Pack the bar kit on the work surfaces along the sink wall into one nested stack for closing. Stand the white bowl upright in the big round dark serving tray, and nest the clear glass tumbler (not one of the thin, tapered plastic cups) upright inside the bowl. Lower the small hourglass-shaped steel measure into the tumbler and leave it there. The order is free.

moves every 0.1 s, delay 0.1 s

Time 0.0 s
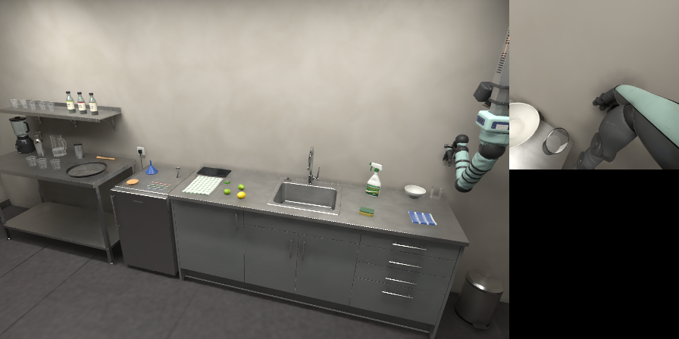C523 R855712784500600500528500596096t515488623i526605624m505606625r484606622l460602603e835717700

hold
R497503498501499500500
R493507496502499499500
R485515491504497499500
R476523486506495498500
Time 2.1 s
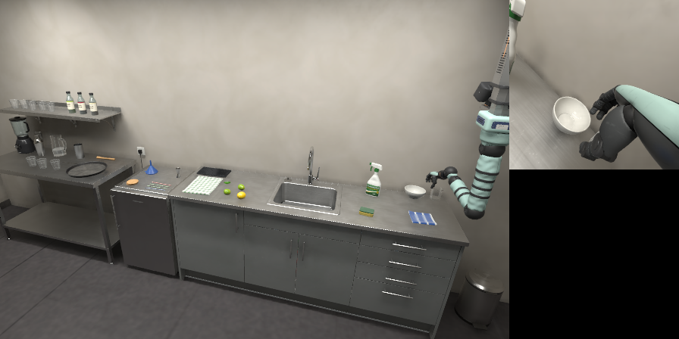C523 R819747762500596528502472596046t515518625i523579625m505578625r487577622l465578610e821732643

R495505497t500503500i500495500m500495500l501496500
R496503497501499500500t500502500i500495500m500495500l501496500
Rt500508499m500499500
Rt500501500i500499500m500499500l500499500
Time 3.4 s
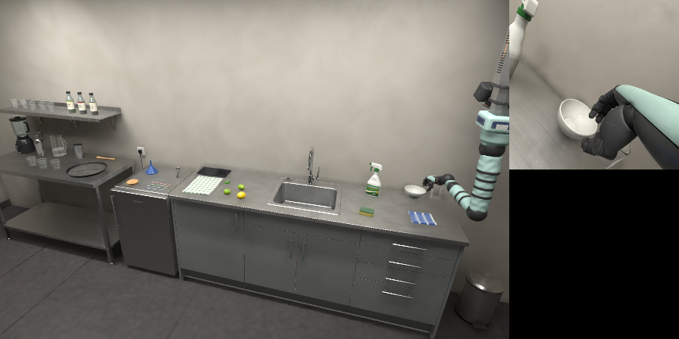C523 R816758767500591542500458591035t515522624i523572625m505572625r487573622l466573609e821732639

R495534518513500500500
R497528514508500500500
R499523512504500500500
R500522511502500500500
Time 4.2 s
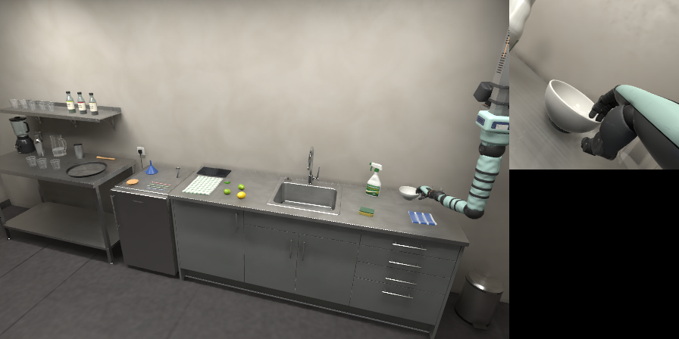C523 R814779779499582557499443582036t515522624i523572625m505573625r487573622l466573609e821733647

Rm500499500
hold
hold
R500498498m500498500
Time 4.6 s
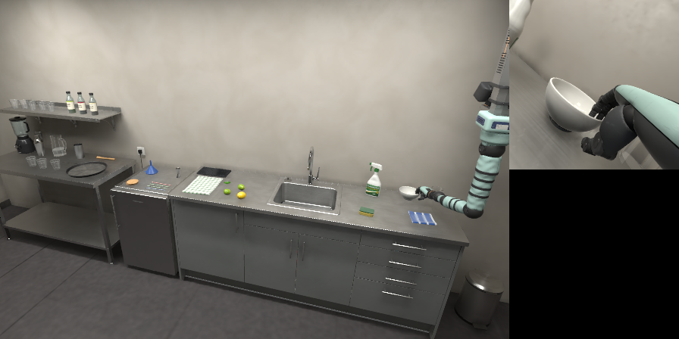C523 R814780779499582557499443582036t515522624i523572625m505573625r487573622l466573609e821733647

R500494497
R500484493
R498472489m500498499
R489476485500498500500
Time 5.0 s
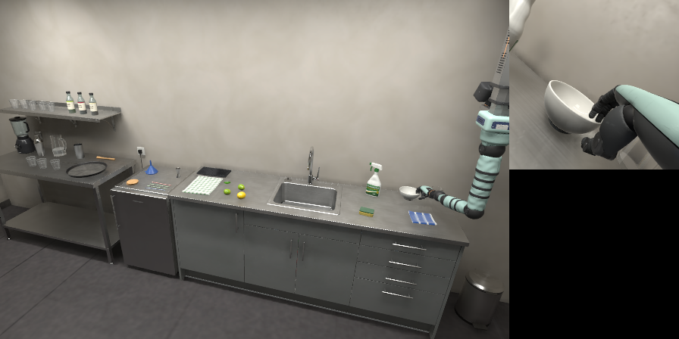C523 R814775777499582557499443582035t515522624i523572625m505572625r487573622l466573609e821732643

R477489483499494500500m500501500
R475502488499493500500
R481512496500495500500
R489517503
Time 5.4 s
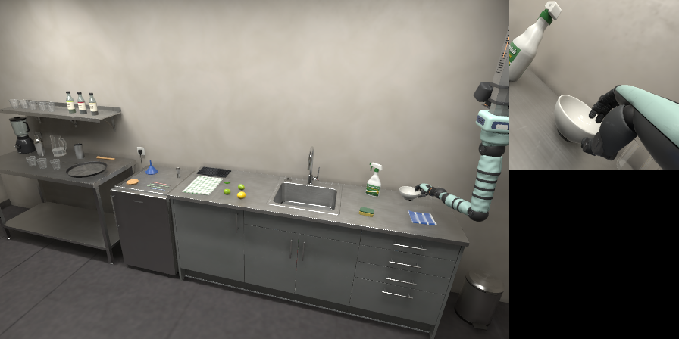C523 R805771771495583555493444583035t515522624i523572625m505572625r487573622l466573609e822732639

R495519507
R499517508
R500514507
R500509503
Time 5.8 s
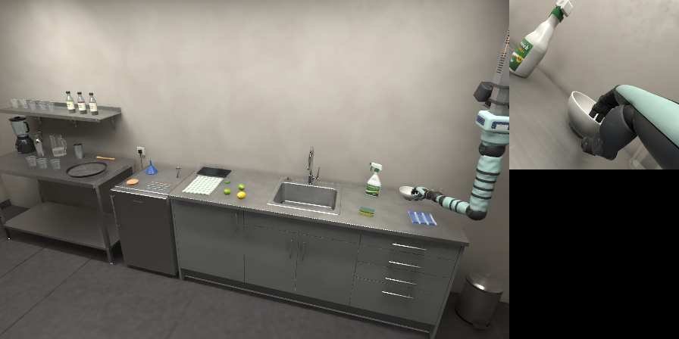C523 R803779773495583556492444582035t515522624i523572625m505572625r487573622l466574609e822732643

R500504501l500499500
hold
Rl500498500
hold
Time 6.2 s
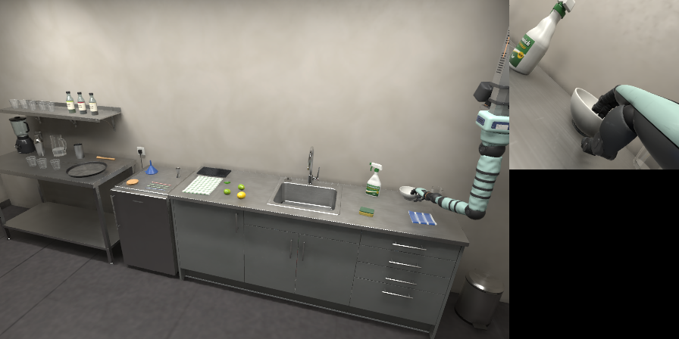C523 R803781774495583556492444582035t515522624i523572625m505572625r487573622l466574609e821732644

hold
Rt500502500i500498500m500498500r500498500l500499500
Rt500504500i500495500m500495500r500495500l500501500
Rt500504500
R500501500500500500500t500504500i500495500m500495500r500495500
Rt500504500i500495500m500495500r500495500
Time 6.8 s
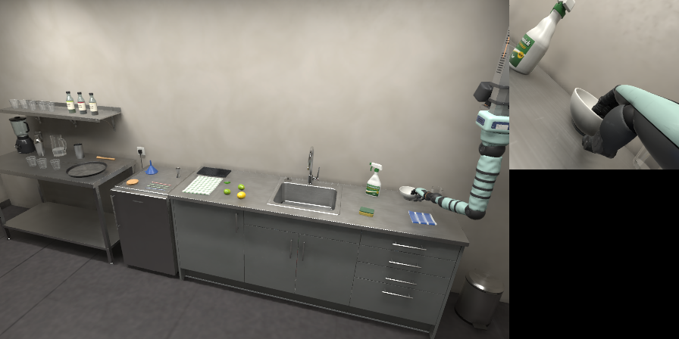C523 R803781774495583556492444583026t515526624i522567625m505567625r487568622l466576609e821732644

Ri500495500m500495500r500495500
Rt500504500i500495500m500495500r500495500
Rt499504500i500495500m500495500r500495500
Ri500495500m500495500r500495500
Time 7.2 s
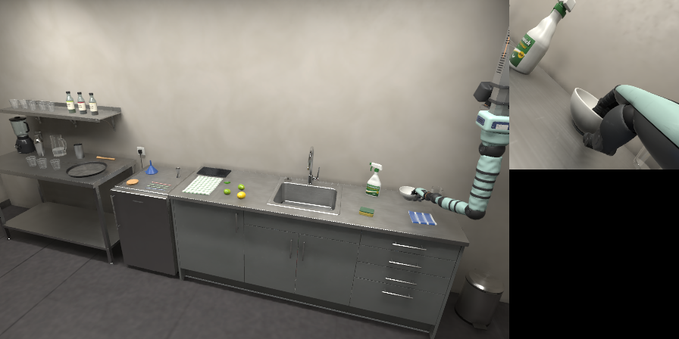C523 R803781774495583556492444582015t515531624i522560625m505561625r488561622l466576609e821732644

Rt500503500i499495500m500495500r500495500
Rt500504500i499494500m500495500r500499500
R501500499t500504500i499494500m500495500
Rt500504500i499495500m500495500r500501499
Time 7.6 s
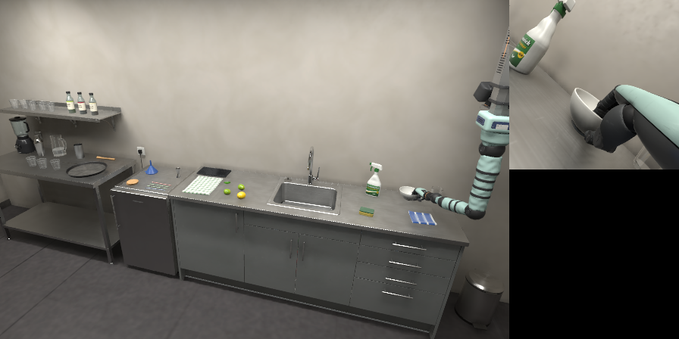C523 R803781774495583556492444582005t515535624i521555626m505555626r488559622l466575609e821732644

Rt500504500i500499499m500496500
Rt501506498i500494498m500498499r500498499
Rt502518493i499488495m500496497l500499500
Rt504527487i499482492m500492495r500497499l500498500
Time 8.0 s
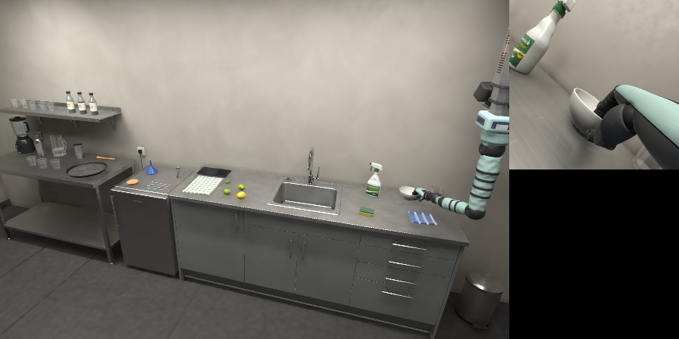C523 R803781774495583556492444583001t515537624i521553626m505553625r488559621l466575609e821732644

Rt504528487m500492495r500497499
Ri499482492m500491496l500498500
Rl500498500
Rr500497499l500498500
Rl500498500
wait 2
R500497500502500500500
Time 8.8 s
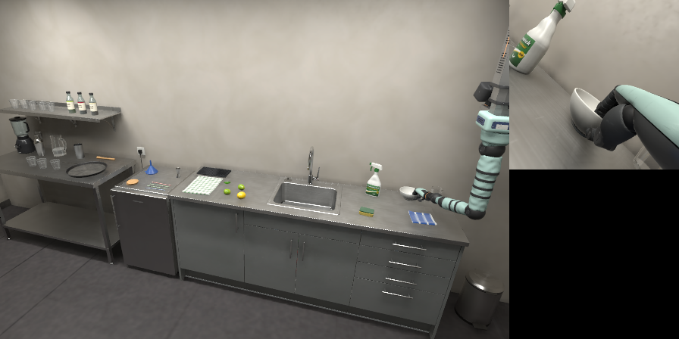C523 R803781774495583556492444582000t515538624i521552626m505552625r488558621l466574609e821732644

R500493500505500501500
R500486498509500501500t503524489i499484493m500493496l500498500
R500478497513500501500t503519492i499487494m500495497r500499500l500499500
R499469492512499501500t503522491i499485494m500494497l499499500
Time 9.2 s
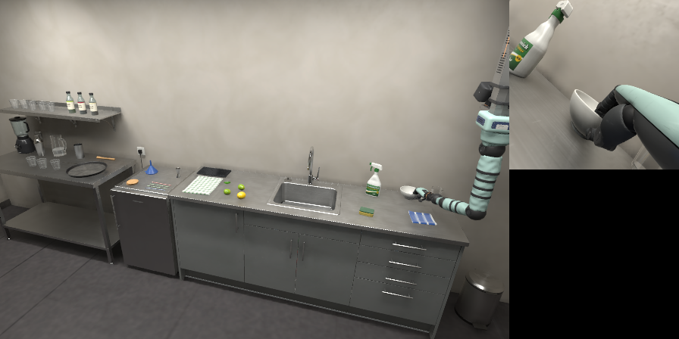C523 R803776774494577563492436577000t515538624i521552626m505552625r488558621l467573609e822732641

R498462487509499501500t504525489i499484493m500493496r500498500l499499500
R496456483506498501500t504528487i499482492r500497499l499498500
R492456478504497501500l499498500
R483463474503495500500l499498500
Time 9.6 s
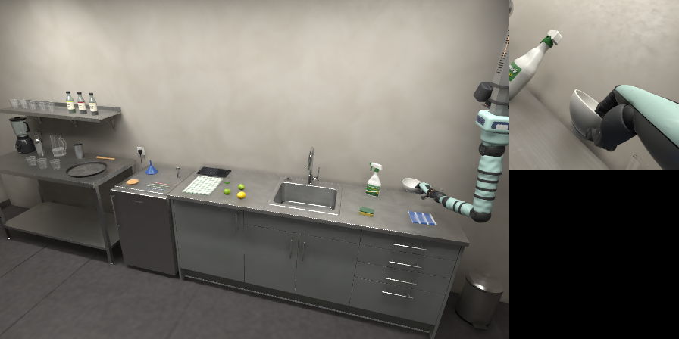C523 R801757766491569571491428569000t515537624i521552626m505552625r488557621l467572609e824730630

R472473471502492500500l499499500
R465483471501489500500
R461490471501488501500
R459493471501487501500
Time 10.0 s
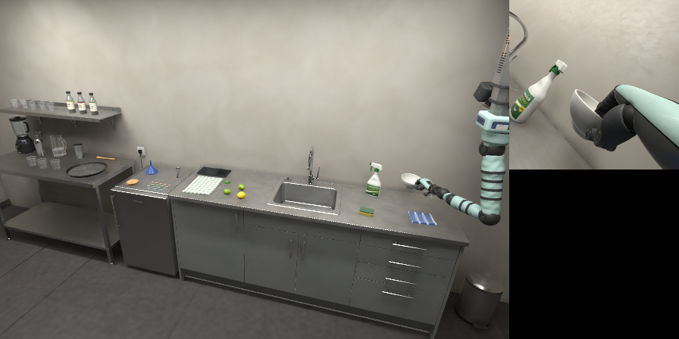C523 R789749755482569570482428567000t515537624i521552626m505552625r488557621l467572609e830728621

R459493470501486500500
R459493471501486500500
R459493472501486500500
R462493474501487501500
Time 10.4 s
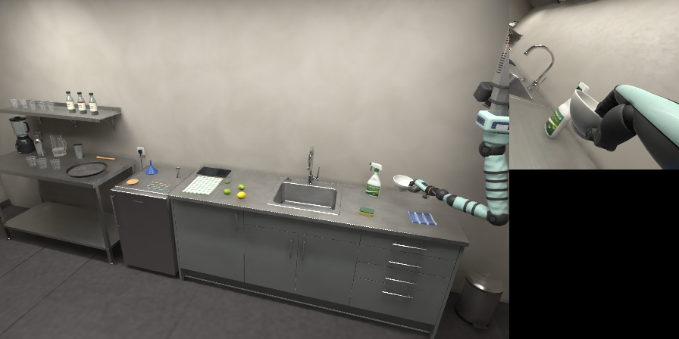C523 R768746740466569565468427560000t515538624i521552626m505552625r488557621l467572609e838726620

R467494476500488501500
R476496482500491500500
R486497490501495500500
R494499496
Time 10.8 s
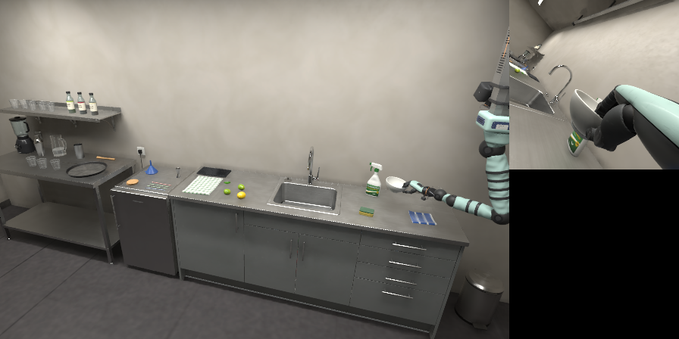C523 R757744732459569559460428556000t515538624i521552626m505552625r488557621l467572609e842726622

R498499499501499501500
hold
hold
hold
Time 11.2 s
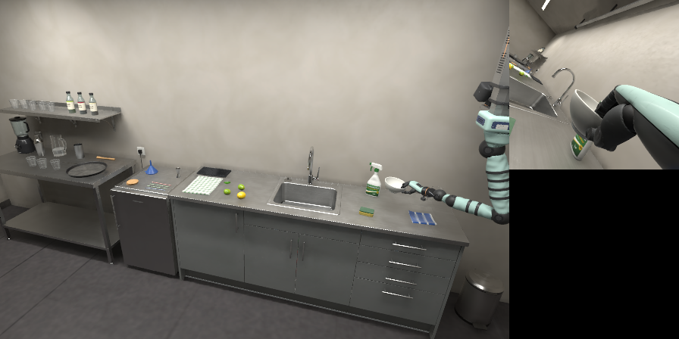C523 R756744731457568559460427555000t515538624i521552626m505552625r488557621l467572609e842726622

B500503501
B500508501
Rl500498500 B501514502
B501520503
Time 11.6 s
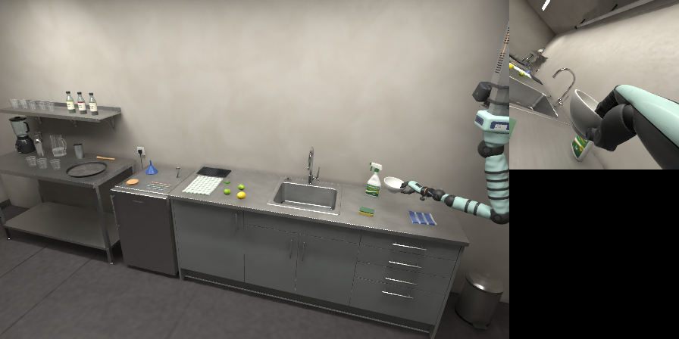C523 R752744732457568559459427555000t515538624i521552626m505552625r488557621l467571609e839726623

B501526505
B501532506
B501537506
B502542507
